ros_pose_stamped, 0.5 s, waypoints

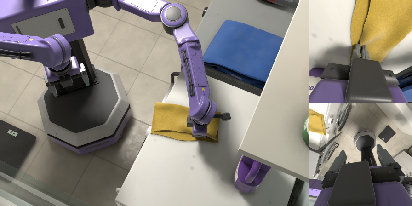R 423 33 296, 0 0 -100, 0 -100 0, 94. L 618 411 22, -1 0 -100, -90 44 1, 8. Camera 1083 123 1448, -40 11 -91, 33 94 -3
right_pose: {position: {x: 0.4226, y: 0.0329, z: 0.2964}, orientation: {x: -1.000, y: 0.000, z: 0.000, w: 0.000}}
right_gripper: {position: 0.0940}
left_pose: {position: {x: 0.6180, y: 0.4109, z: 0.0221}, orientation: {x: 0.530, y: -0.848, z: -0.004, w: 0.002}}
left_gripper: {position: 0.0081}

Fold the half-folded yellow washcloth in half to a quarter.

right_pose: {position: {x: 0.4228, y: 0.0330, z: 0.2963}, orientation: {x: -1.000, y: 0.000, z: 0.000, w: 0.000}}
left_pose: {position: {x: 0.6181, y: 0.4109, z: 0.0219}, orientation: {x: 0.530, y: -0.848, z: -0.004, w: 0.002}}
left_gripper: {position: 0.0032}
